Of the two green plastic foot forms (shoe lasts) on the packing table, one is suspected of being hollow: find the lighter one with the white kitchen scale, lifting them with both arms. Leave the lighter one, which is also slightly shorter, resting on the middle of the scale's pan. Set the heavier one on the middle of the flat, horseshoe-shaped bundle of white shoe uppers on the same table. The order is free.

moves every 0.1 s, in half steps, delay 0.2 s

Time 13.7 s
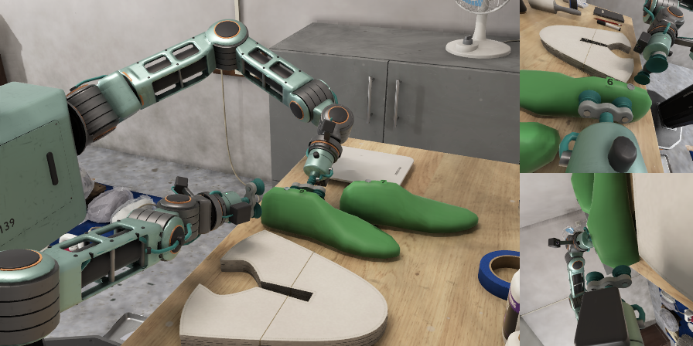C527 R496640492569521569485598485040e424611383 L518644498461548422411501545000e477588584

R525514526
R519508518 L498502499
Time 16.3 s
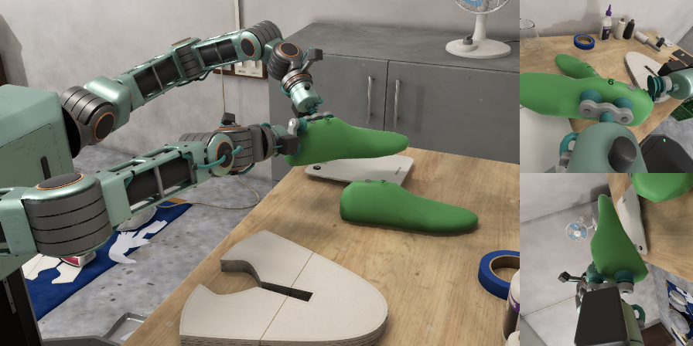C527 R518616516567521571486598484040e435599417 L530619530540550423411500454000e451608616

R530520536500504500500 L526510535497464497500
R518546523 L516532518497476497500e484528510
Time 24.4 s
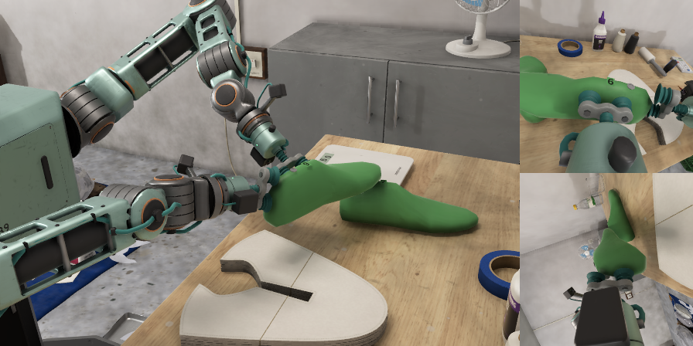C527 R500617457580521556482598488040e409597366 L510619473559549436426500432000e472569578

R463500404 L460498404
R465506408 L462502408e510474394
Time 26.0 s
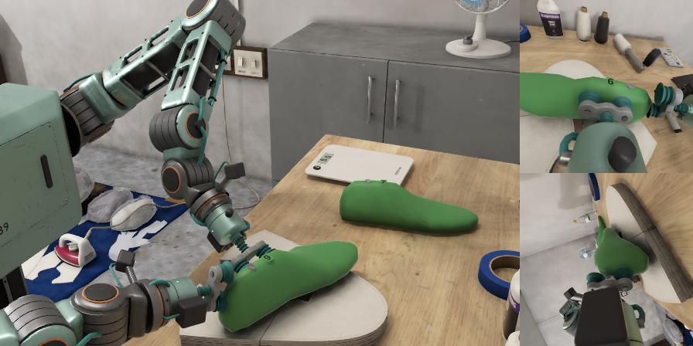C527 R484633417580522556482598488040e377609345 L495636432559549436426501433000e477563525

R502516501 L496508499
R502514501 L497512497499502502530
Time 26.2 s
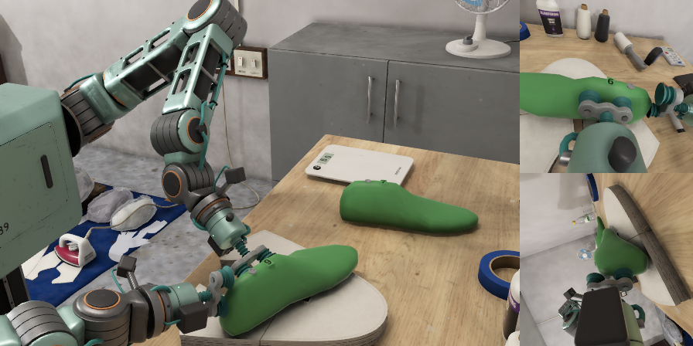C527 R484634417580521556482598488040e377609345 L495637432559549435426501433000e478564525

R503510500
hold
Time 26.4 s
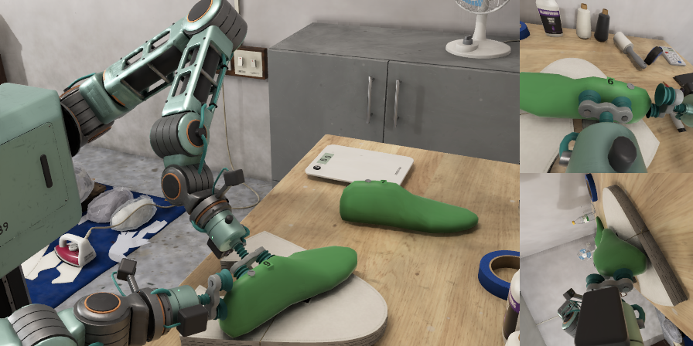C527 R484636417580522556482598488040e377610345 L494638432559548435426501433000e478565524

hold
L502504501
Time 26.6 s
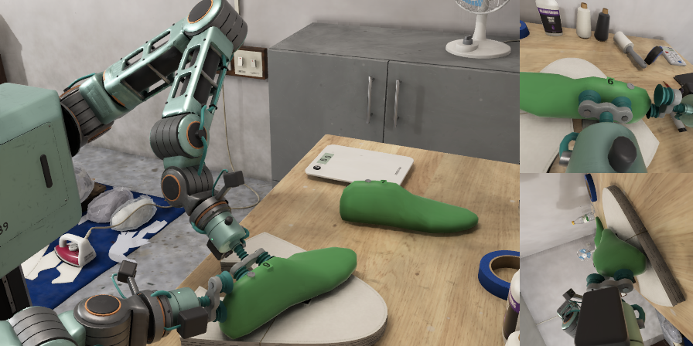C527 R484636416580521556483598488040e377610345 L494638432559548435426500433040e478565524

R503502503
hold
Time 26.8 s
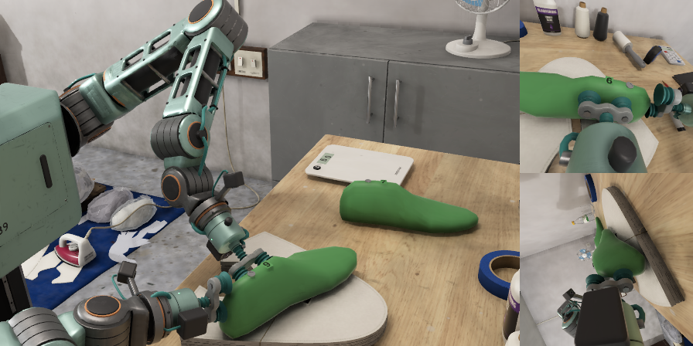C527 R484636416580521556482598488040e377610345 L494638432558549435425500434040e479565525

hold
hold
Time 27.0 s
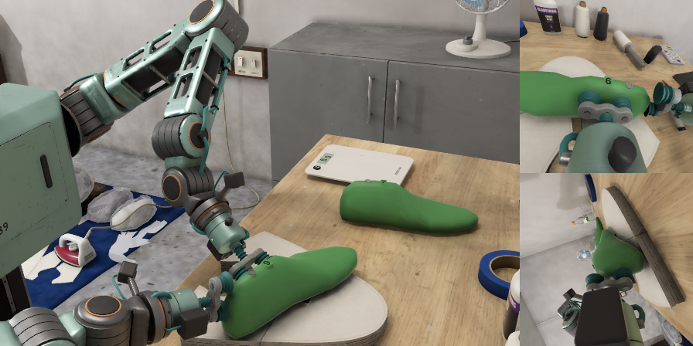C527 R484636416580521556482598488040e377610345 L494638432558549435425500434040e479566525

R477488494500498500500 L494486513500502500500
R446476489500494500500 L491472529500504500500
R418478515499486502500 L504460545500508500500
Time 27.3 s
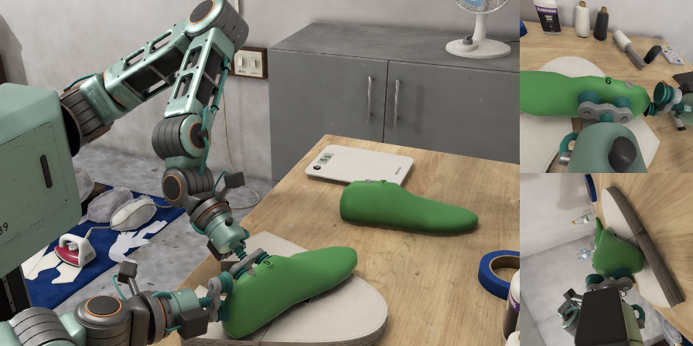C527 R484636416580522556482598488040e375610345 L494638432558549434425500434040e478565527

R400490545499476502500 L522458555500514500500
R399500562499470502500e452504489 L542464559500518500500
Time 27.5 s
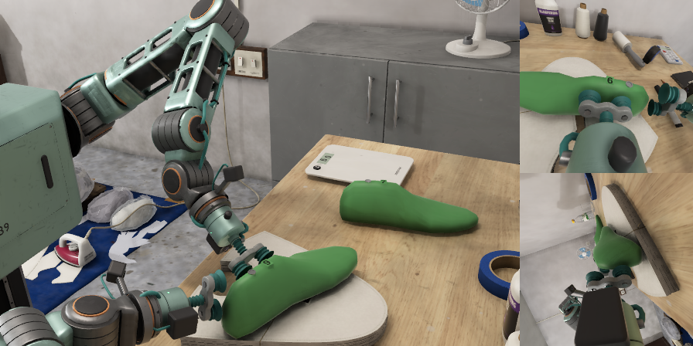C527 R476633416578522559483598487040e369608343 L493634436556549433424500435040e478563534

R406504570497470503500 L552474559500520500500
R430504585499478502500 L554482560500522500500
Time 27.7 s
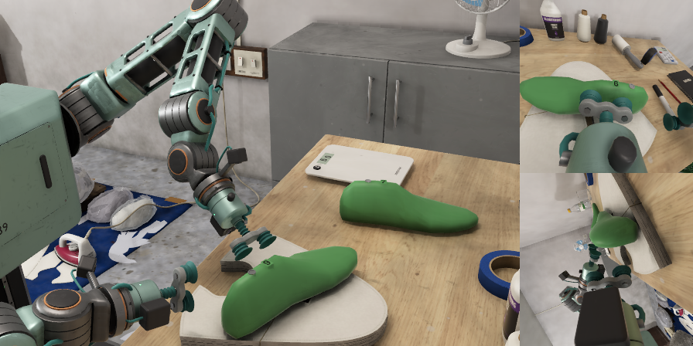C527 R465633422572522566484597485040e363608342 L497630443553549430420500440040e479565548

R461504603499488502500 L553490562500522500500
R504506610500498500500 L554498563500522500500
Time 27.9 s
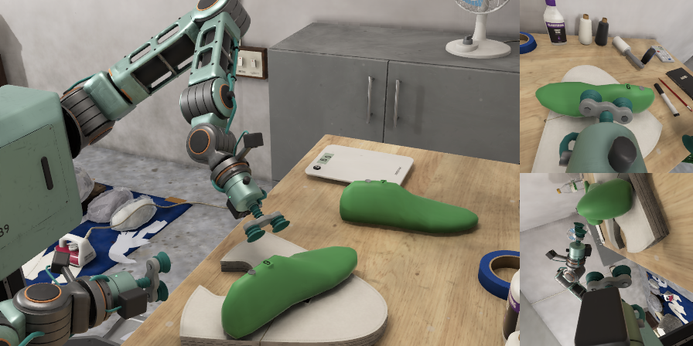C527 R455633430565524572484597482040e363608342 L503627449547549426416500446040e479570561

R540506609501508498500e628510544 L553498562499522502500
R552504606501514498500e633514556 L551500561499522502500
